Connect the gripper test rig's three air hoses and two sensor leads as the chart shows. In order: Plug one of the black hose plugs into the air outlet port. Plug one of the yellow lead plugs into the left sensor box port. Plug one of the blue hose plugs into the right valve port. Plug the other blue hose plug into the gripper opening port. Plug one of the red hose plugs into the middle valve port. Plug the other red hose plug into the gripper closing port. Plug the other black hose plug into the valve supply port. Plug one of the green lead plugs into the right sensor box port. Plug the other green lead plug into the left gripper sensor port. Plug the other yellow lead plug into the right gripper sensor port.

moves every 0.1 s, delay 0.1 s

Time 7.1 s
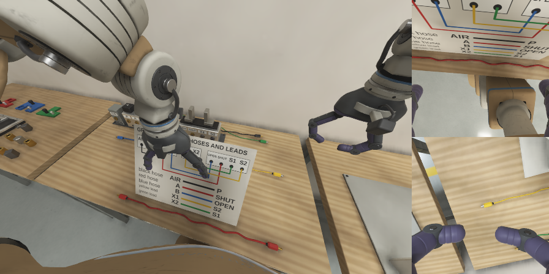C547 R582567303500600500416499555029t500477630i500523631e615493260 L486577291500600500599500485126t500575646i500426647e434502303

hold
R499498498500500500500
hold
hold
L489494500e487494496
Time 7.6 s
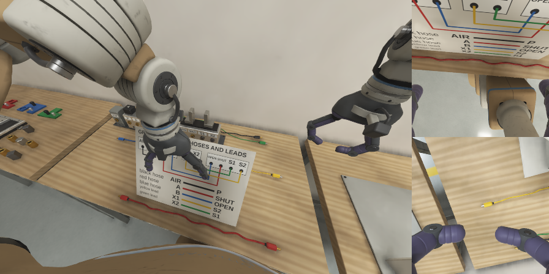C547 R582568303500600500417500555029t500477630i500523631e615494260 L486578291500600500599500485126t500575646i500426647e434502303

L477488502e473486490
L465483504e460479481
L456479505e451475472
L451477505e449476465
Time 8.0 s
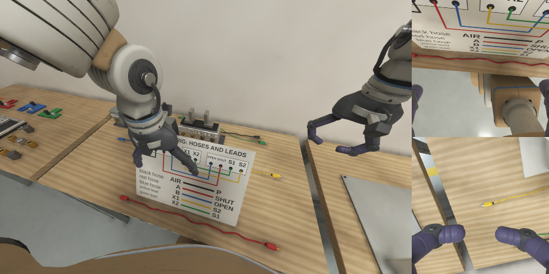C547 R582568303499600500417499555029t500477630i500523631e615494260 L477574293500600500599500485126t500575646i500426647e424497298

L451477505e452479460
L454478505e460483459
L459479505500500501500e470487462
L466482504e479493472
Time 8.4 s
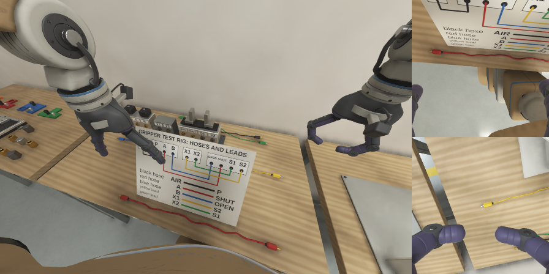C547 R582568303500600500417500555029t500477630i500523631e615494260 L458565295501600500599499485126t500575646i500426647e403488282

L475487502e487498484
L487493501
hold
L500498499
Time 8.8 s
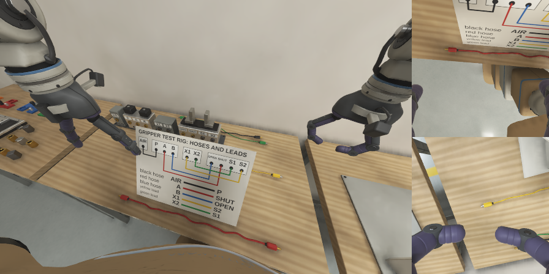C547 R582567303500600500417500555029t500477630i500523631e615494261 L447560297501600500599499485126t500575646i500426647e396487273

L500498499
hold
hold
B500500505
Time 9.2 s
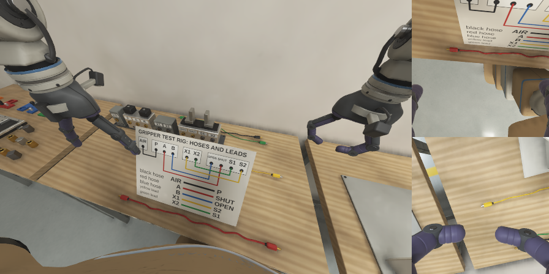C547 R582568303500600500417500555029t500477630i500523631e615494260 L446560297500600500599500485126t500575646i500426647e396487273

B500501514
B500502524
B501503533
B501504543
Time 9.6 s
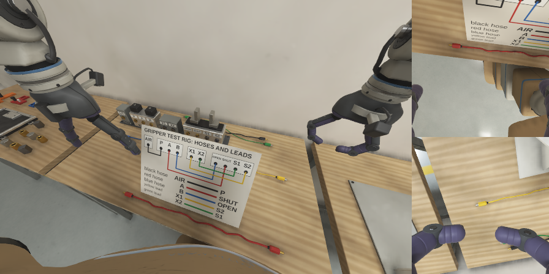C547 R582568303499600500417500555029t500477630i500523631e616494259 L446560297500600500599500485126t500575646i500426647e397487274

B501505552
B500505561
B500506567
B501506572
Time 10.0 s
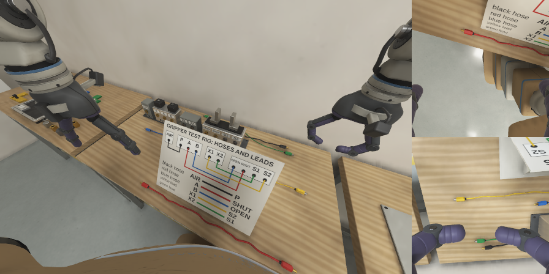C547 R582568303500600500417500555029t500477630i500523631e616494257 L446560297500600500599500485126t500575646i500426647e398487275

B501507576
B501507580
B501507580
L500499498 B501507582
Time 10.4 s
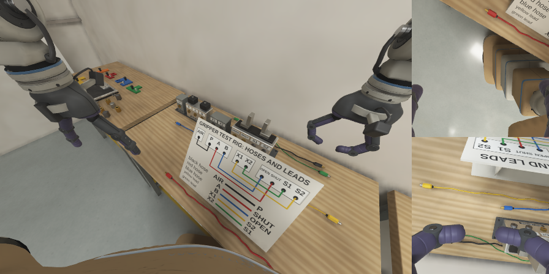C547 R582568303500600500417500555029t500477630i500523631e617494257 L446560297500600500599500485126t500575646i500426647e398487276

B500507580
B500507578
B501507576
B501506571
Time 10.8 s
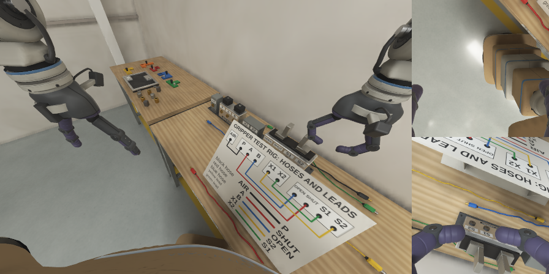C547 R582567303500600500417500555029t500477630i500523631e617494257 L446560297500600500599500485126t500575646i500426647e398487276

B501505565
B501505558
B500505550
B500504541
